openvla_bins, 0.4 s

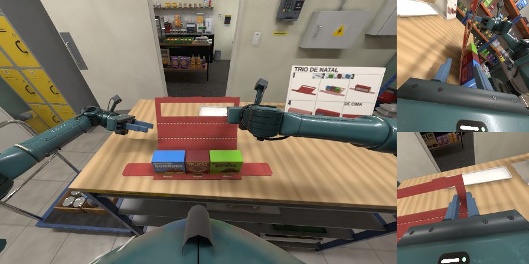R 144 -77 491, 0 -26 97, 100 0 0, 18. L -198 -17 513, 98 20 6, 1 24 -97, 52. Base. Head 0 41. Camera 446, 0 -75 -66

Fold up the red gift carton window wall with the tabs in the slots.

128 128 128 128 128 128 0 156 133 130 125 128 128 69 128 128 128 128 128
